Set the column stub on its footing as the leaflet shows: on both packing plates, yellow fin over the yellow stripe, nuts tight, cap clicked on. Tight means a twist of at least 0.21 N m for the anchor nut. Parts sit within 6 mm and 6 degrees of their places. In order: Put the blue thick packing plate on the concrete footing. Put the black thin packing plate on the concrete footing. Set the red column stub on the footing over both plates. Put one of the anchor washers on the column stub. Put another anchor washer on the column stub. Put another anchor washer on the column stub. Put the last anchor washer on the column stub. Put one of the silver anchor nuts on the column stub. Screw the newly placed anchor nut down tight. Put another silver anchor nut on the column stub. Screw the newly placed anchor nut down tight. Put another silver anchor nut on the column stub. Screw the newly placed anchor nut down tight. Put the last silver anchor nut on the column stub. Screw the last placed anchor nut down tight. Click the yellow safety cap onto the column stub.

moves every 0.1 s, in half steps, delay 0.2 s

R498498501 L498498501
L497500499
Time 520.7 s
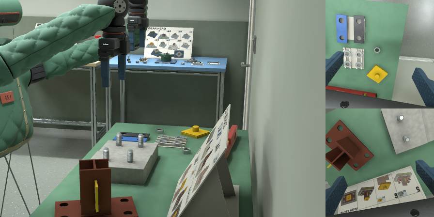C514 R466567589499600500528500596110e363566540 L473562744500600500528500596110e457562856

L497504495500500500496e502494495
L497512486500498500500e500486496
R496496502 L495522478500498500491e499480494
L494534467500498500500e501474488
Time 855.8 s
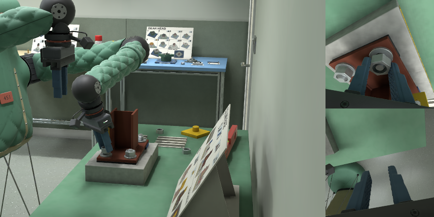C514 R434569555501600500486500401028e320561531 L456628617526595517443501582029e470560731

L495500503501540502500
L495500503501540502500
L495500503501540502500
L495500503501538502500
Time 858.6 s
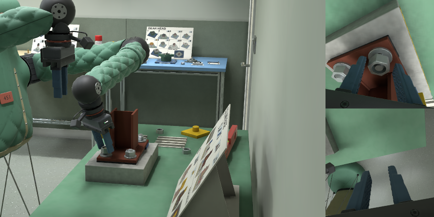C514 R434569555501600500486500401028e320561531 L456628617523595521431500572043e470561729

L497496504500460500500e493506481
L497496504500460500500e485478479
L499496503500462500500e485474483
L498496501499460498500
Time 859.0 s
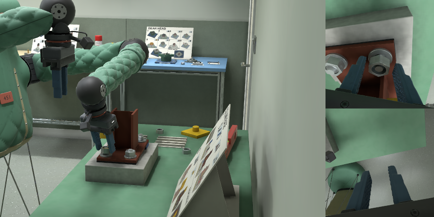C514 R434569555501600500486500401028e320561531 L456629617515595527412500548043e469561727

L496498502500460500500
L499498503498460501500
L500498504498462501500
L500496504500460500500
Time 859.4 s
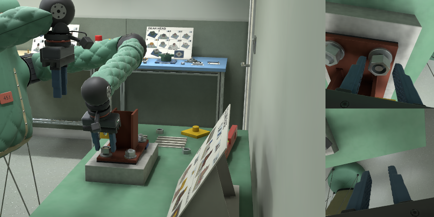C514 R434569555501600500486500401028e320561531 L456628617507595530402500520043e467557725

L497496504500460500500
L496496502500460500500
L498496501500462500500
L499496503500462500500
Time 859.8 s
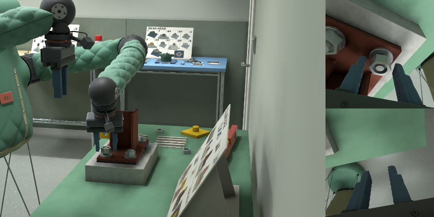C514 R434569555501600500486500401028e320561531 L456628617497595530400500490043e468558726

L499498503498460501500
L499498503497460499500
L497496504500462500500
L497496504500462500500
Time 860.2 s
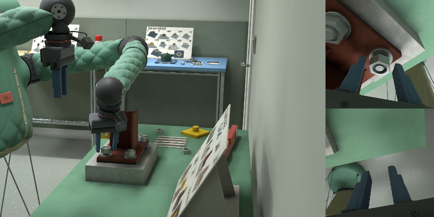C514 R434569555501600500486500401028e320561531 L456628617488595528408500462043e469559728

L496496502500474500500
L498496501500490500500
hold
hold
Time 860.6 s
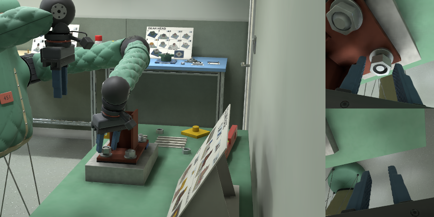C514 R434569555501600500486500401028e319561531 L456628618482595524420500440043e470560730

L498498505500500500496
hold
hold
L497496504500500500496
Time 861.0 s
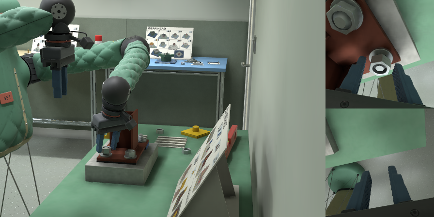C514 R434569555501600500486500401028e319561531 L456628618481595524421500439040e470560730

hold
L499496503499500498496
L499498503
L499498503500500500496
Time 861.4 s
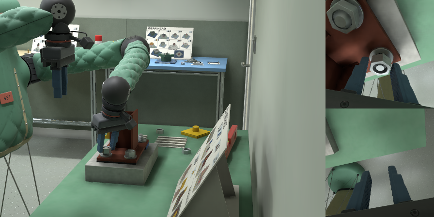C514 R434569555501600500486500401028e320561531 L456628618481595524421500439031e470560730

hold
L499496503498500501496
hold
L499496503500500500500
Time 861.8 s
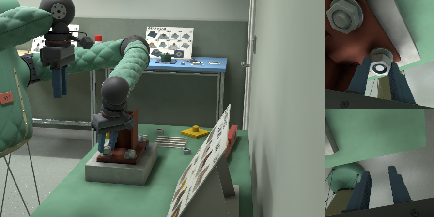C514 R434569555501600500486500401028e319561531 L456628618482595524421500439030e470560730

hold
hold
L499496503500516500500
L500496504500534500500
L499498503500540500500e489504474
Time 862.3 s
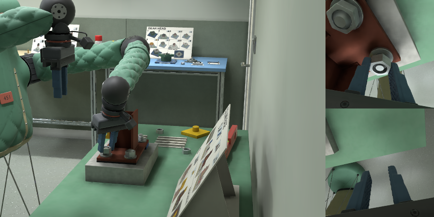C514 R434569555501600500486500401028e320561531 L456628618482595524420500440029e470560731

L499498503500540500500
L499498503500540500500
L499498503500540500500
L499498503500540500500
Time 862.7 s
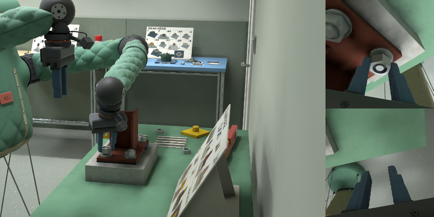C514 R434569555501600500486500401028e320561531 L456629618490595528406500466029e469559728

L496498502500538500500
L496498502500540500500
L496498502500540500500
L496498502500540500500
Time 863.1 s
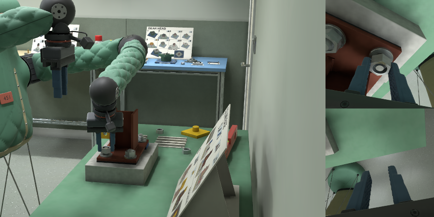C514 R434569555501600500486500401028e320561531 L456629617499595530400500495029e468558727

L496498502500540500500
L496498502500540500500
L495498503500538500500
L495498503500540500500
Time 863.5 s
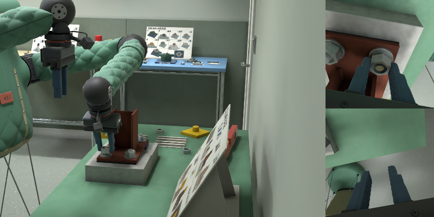C514 R434569555501600500486500401028e320561531 L456629617508595529403500525029e468558726

L495498503500540500500
L495498503500540500500
L495498503500540500500
L495498503500540500500
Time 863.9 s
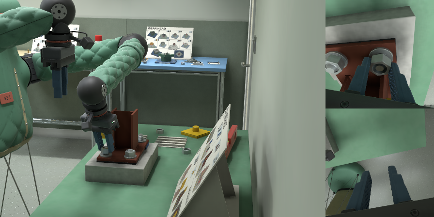C514 R434569555501600500486500401028e320561531 L457629617517595526415501552029e468557727

L493498504500538500500
L493498504501538502500
L493498504501540502500
L493498504501540502500
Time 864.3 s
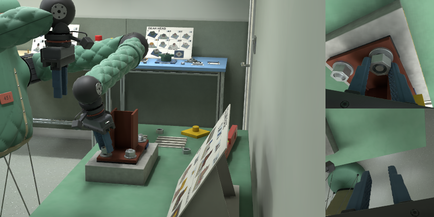C514 R434569555501600500486500401028e319561531 L457629617525595519436501577029e469556730

L493498504503540501500
L493498504503540501500
L493498504501542502500e504502507
L491498505501540502500e505504509
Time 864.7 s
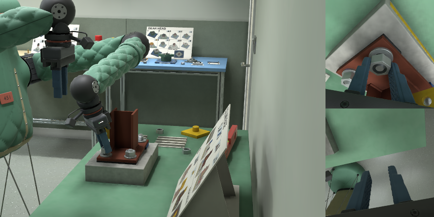C514 R434569555501600500486500401028e319561531 L457629617529595512458501591029e470556732

L491498505501536502500
L492498506501522502500
L492498506501508502500
hold
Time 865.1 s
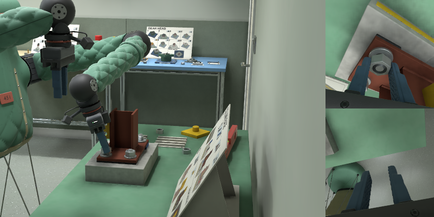C514 R434569555501600500486500401028e319561531 L457629616532595504485501599029e471555736

hold
L497496504500500500500
hold
hold
hold
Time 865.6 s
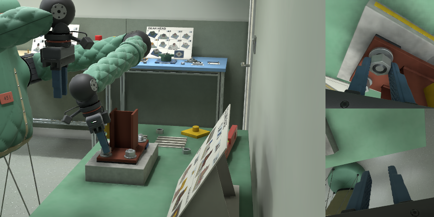C514 R434569555501600500486500401028e319561531 L457629616532595503487501599029e471555736

L499498503500500500500
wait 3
L499498503500500500515
L499498503500500500513
hold
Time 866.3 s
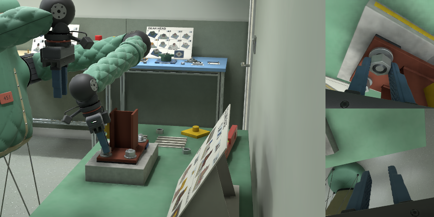C514 R434569555501600500486500401028e320561531 L457629616532595503487501599029e471555736

hold
L497496504500496500500
L494496505501480502500
L494496505501466502500
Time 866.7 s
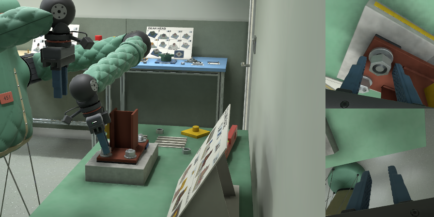C514 R434569555501600500486500401028e320561531 L457629616532595503487501599042e471555736

L495498503500460500500
L496498502500460500500
L497498504500460500500
L500496504500460500500
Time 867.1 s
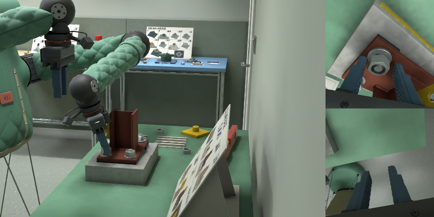C514 R434569555501600500486500401028e320561531 L456629617530595510467500594042e470555733

L497496504498460501500
L499496503498460501500
L496496502500462500500
L496496502500460500500
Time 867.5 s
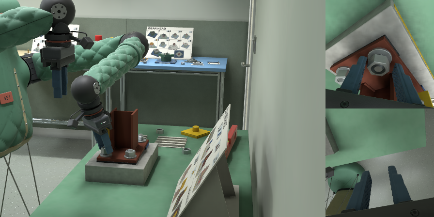C514 R434569555501600500486500401028e320561531 L456629617525595518440500580042e469556730

L497498504500462500500
L500498504500460500500
L499496503499460498500
L498496501500460500500
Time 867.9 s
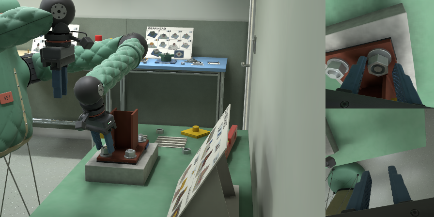C514 R434569555501600500486500401028e320561531 L456629617517595525417500556042e468557727

L499496503500462500500
L497498504500462500500
L497496504500460500500
L497496504500460500500
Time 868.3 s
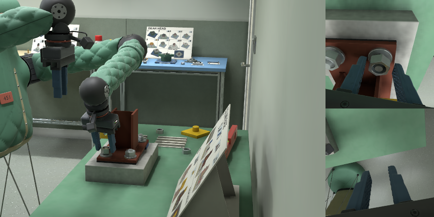C514 R434569555501600500486500401028e320561531 L456629617510595529406500533042e468558726

L499496503500462500500
L499498503498462501500
L499498503497460499500e498508492
L499496503500460500500
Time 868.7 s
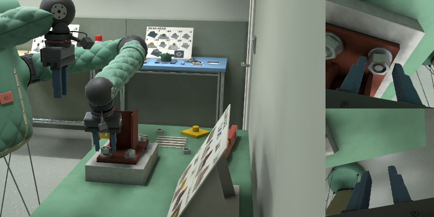C514 R434569555501600500486500401028e320561531 L456629617501595531400500504042e468559726

L499494503500460500500
L497496504500460500500
L497498504500460500500
L498498501500460500500
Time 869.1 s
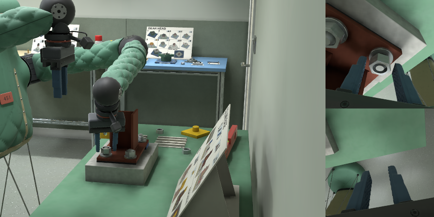C514 R434569555501600500486500401028e320561531 L456629618491595529404500471042e469559728

L498496501500460500500
L496496502498464501500
L497496504497480499500
L497496504500494500500
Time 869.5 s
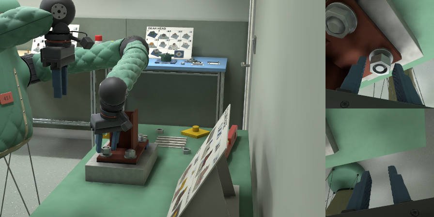C514 R434569555501600500486500401028e320561531 L456629618484595526416500447042e470559729

hold
hold
L499498503500502500496
L499496503499504498500
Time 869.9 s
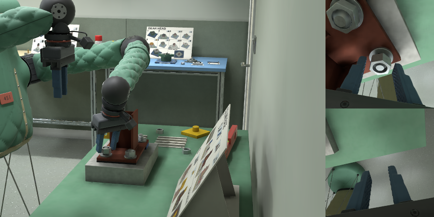C514 R434569555501600500486500401028e320561531 L456629618481595524421500439042e470560730

L499496503
L499496503500502500496
hold
L498498501500500500496
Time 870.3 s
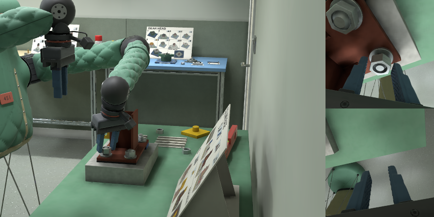C514 R434569555501600500486500401028e320561531 L456628618482595524420500440038e470559730

hold
L499496503500500500496
hold
L497496504500500500496
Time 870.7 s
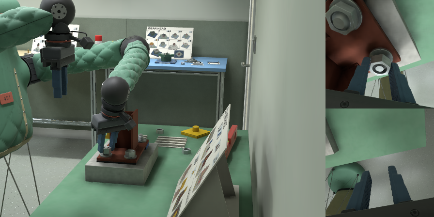C514 R434569555501600500486500401028e320561531 L456629617482595525420500440030e470560730

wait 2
L497496504500516500500
L497496504500532500500
L499496503500540500500
L499496503500542500500
L499496503500540500500
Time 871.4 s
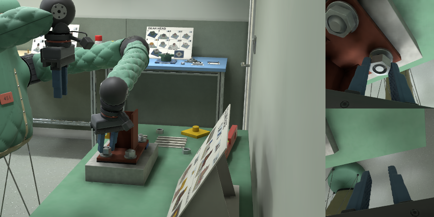C514 R434569555501600500486500401028e320561531 L456629617485595526414500450029e470560729

L499496503500538500500
L499496503500540500500
L499496503500540500500
L499496503500540500500
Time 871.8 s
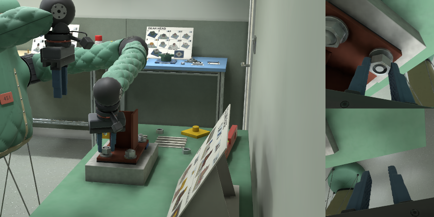C514 R434569555501600500486500401028e320561531 L456629617494595530403500477029e469559727

L499496503500540500500
L499496503500540500500
L499496503500540500500
L497496504500540500500
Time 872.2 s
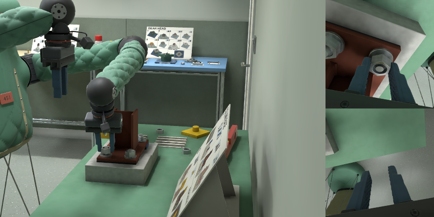C514 R434569555501600500486500401028e320561531 L456629617503595530400501507029e468559726

L497498504500538500500e495498491
L497498504500538500500
L497498504500540500500
L496498502500540500500
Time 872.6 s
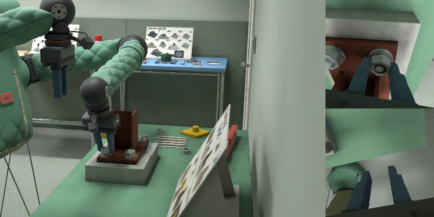C514 R434569555501600500486500401028e320561531 L456629617512595528407501536029e468557726

L496498502500540500500
L496498502500540500500
L496498502500538500500
L497498504500538500500
